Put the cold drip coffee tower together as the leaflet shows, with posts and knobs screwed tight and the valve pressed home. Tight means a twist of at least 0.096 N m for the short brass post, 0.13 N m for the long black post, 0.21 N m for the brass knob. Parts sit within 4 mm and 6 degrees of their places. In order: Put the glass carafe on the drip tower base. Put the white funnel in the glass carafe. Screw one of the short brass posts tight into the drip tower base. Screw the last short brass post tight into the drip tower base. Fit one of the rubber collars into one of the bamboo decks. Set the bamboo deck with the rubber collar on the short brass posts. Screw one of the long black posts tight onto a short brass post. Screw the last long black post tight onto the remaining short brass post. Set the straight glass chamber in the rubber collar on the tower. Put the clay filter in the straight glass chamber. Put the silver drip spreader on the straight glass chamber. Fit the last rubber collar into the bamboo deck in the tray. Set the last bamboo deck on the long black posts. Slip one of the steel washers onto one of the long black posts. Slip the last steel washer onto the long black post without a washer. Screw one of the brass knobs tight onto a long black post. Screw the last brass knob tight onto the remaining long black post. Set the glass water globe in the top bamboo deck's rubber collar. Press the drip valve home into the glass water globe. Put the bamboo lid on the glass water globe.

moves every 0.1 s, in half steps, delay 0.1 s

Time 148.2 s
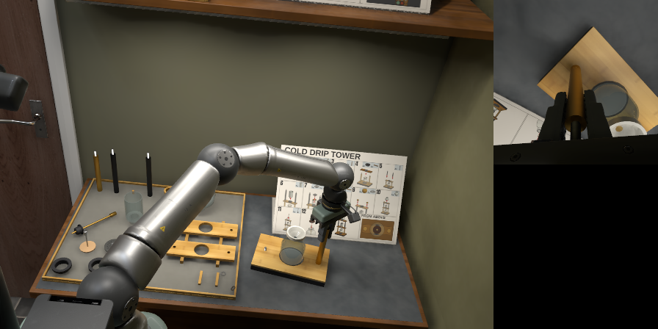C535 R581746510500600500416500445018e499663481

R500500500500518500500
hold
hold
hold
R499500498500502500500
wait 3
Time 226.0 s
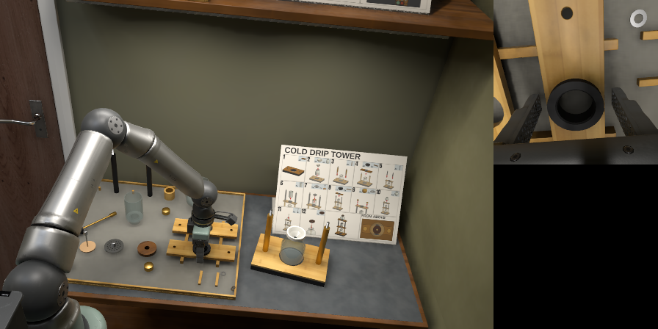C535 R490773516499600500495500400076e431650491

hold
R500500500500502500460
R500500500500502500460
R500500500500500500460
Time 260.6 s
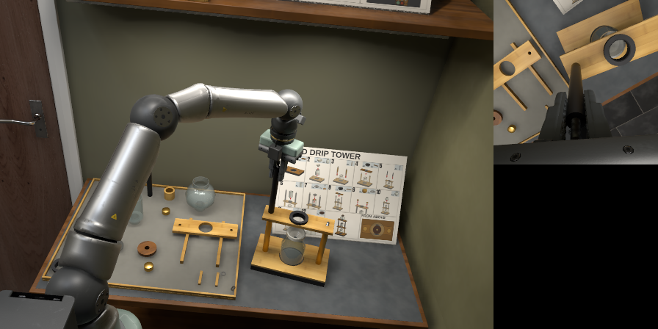C535 R540700520500600500586500449017e463629473

R499502498500530500500
hold
hold
R500502500500518500500
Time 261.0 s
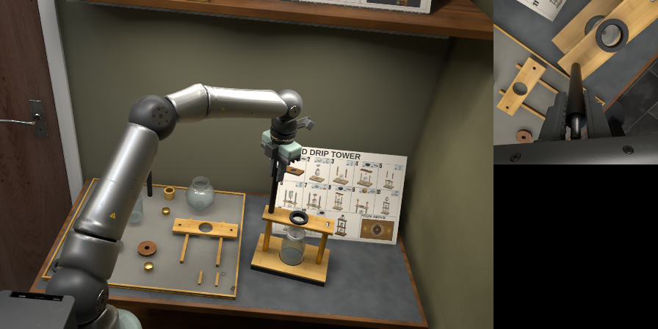C535 R540700520500600500563500423017e463630474

R499502498500542500500
R499502498500566500500
R498502501500584500500e486516518
R498502501500592500500
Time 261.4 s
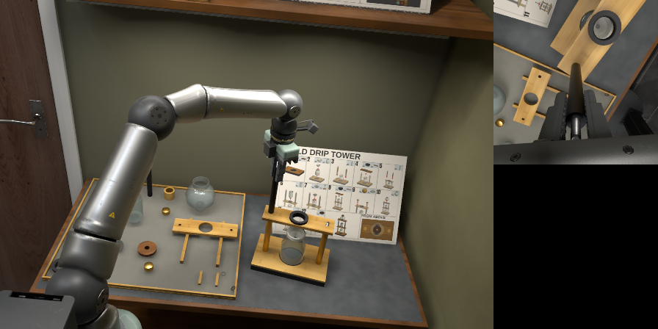C535 R540700520500600500537500407017e462631475

R498502501500594500500
R499502498500594500500
R499502498500596500500e488518518
R498502501500596500500
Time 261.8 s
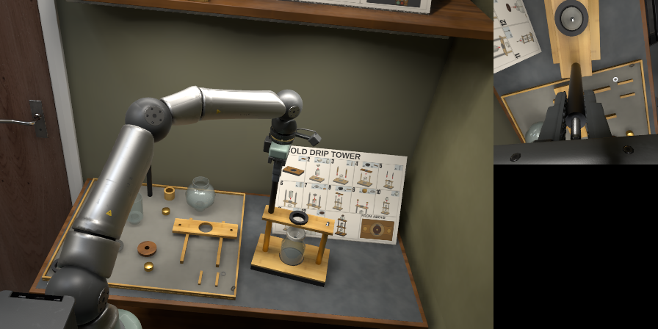C535 R540700520500600501468500405017e460634479

R498502501500594500500
R500502500500594500500
R500502500500594500500e492522517
R500502500500594500500
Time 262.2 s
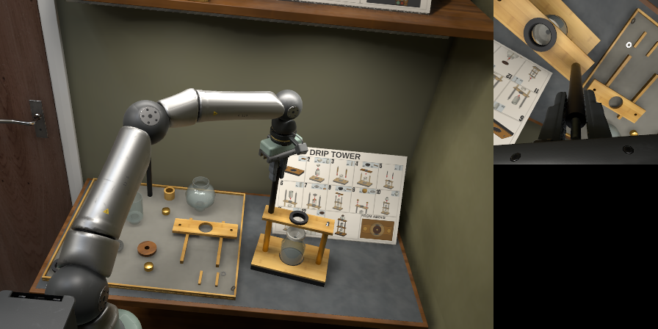C535 R540700520500600501413500451017e458638482

R500502500500594500500
R500502500500594500500
R500502500500592500500e493522514
R500502500500574500500
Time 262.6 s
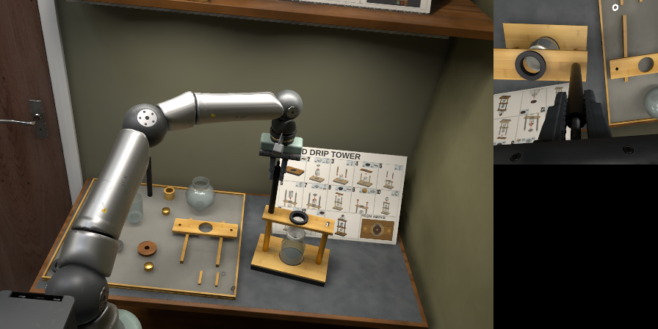C535 R540700520500600501402500521017e456642485

R501502502500552500500
R500502500500528500500
R500502500500510500500
hold
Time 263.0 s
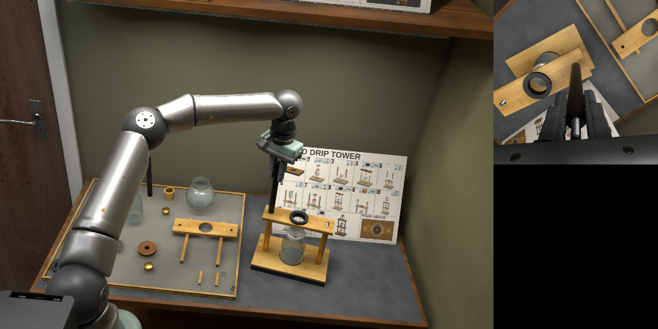C535 R540700520500600500419500559017e456645486

hold
R500502500500498500517
hold
R500502500500500500500
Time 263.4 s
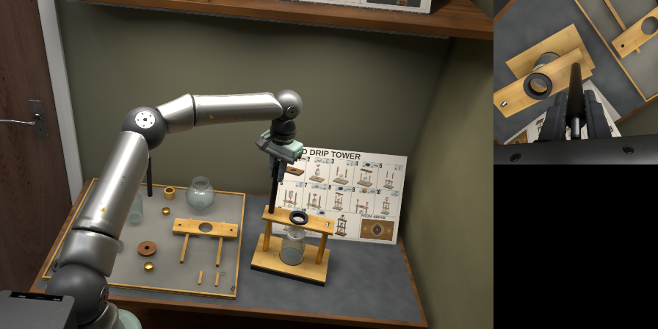C535 R540700520501600500420500559022e456645486

hold
R500498500500496500500
R500498500500478500500
R500500500500456500500
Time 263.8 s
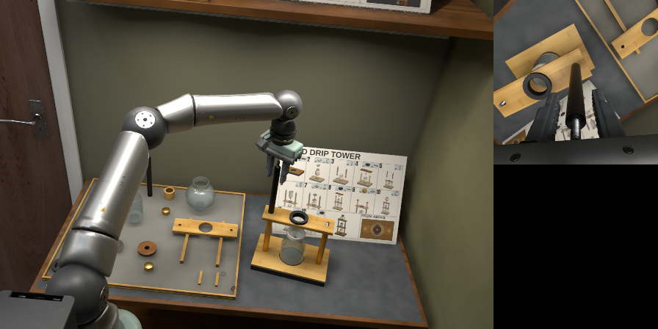C535 R540700520500600500418500557034e456645486

R502500499500430500500e503490495
R500500500500410500500
R501500502500402500500
R500500500500398500500
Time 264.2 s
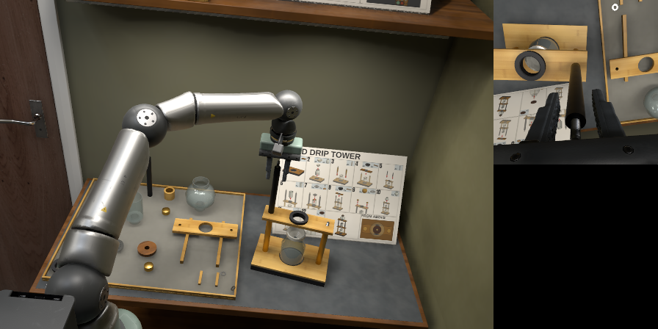C535 R540700520500600501400500503034e456642485

R500500500500398500500e505484486
R500500500500400500500
R500500500500400500500
R500498500500400500500
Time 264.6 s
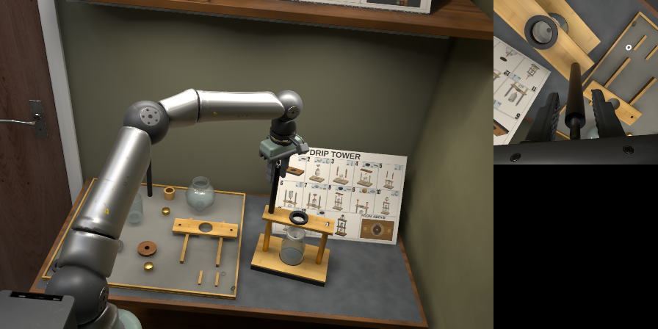C535 R540700520500600501427500432034e458638482

R500498500500400500500e507484486
R500500500500400500500
R500500500500398500500
R500500500500398500500
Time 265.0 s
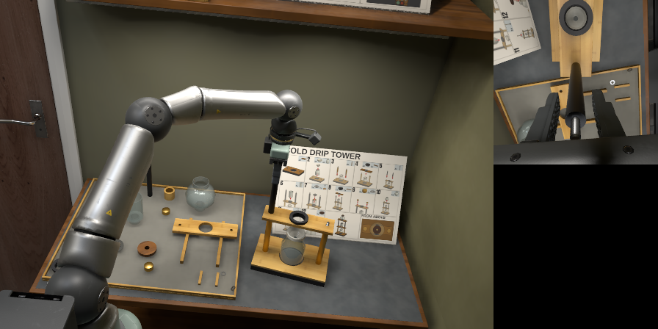C535 R540700520500600500495500400034e460634478

R500500500500400500500e509488485
R500500500500400500500
R500500500500400500500
R500500500499400498500
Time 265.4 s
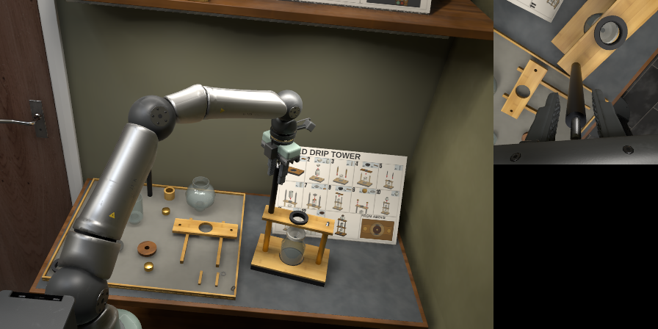C535 R540700520499600500566500425034e462631474

R500500500499398498500
R500498500500398500500e511490487
R502500499500400500500
R499500502500400500500
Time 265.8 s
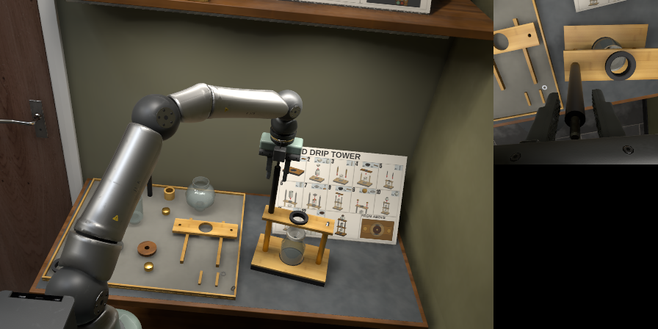C535 R540700520500600500600500493034e465627471

R500500500500400500500
R500500500500400500500
R500500500500400500500
R500500500499400498500e511494487
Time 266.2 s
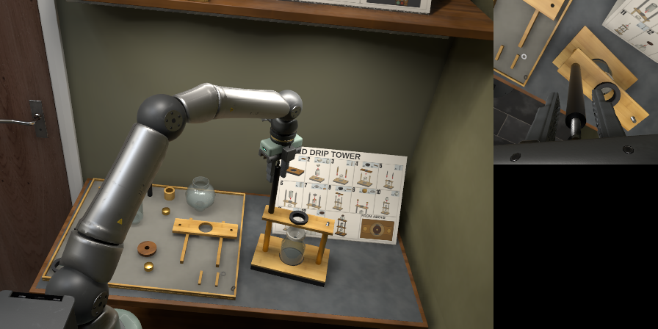C535 R540700520500600500577500564034e469625467

R500500500499398498500
R498500501500398500500
R501498498500400500500
R502500499500404500500
